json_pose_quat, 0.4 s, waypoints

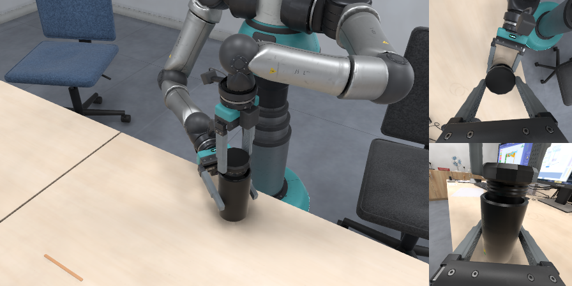R 428 127 56, 55 81 -21, 83 -56 0, 69. L 421 114 163, -1 0 -100, -98 21 1, 66. Camera 958 402 689, -66 -42 -63, -53 85 0
{"right": {"position": [0.428, 0.127, 0.056], "rotation": [0.294, -0.686, -0.365, -0.556], "gripper": 0.069}, "left": {"position": [0.421, 0.114, 0.163], "rotation": [0.002, 0.628, -0.778, -0.002], "gripper": 0.066}}

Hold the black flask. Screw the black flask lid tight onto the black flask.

{"right": {"gripper": 0.059}, "left": {"position": [0.420, 0.117, 0.152], "gripper": 0.056}}
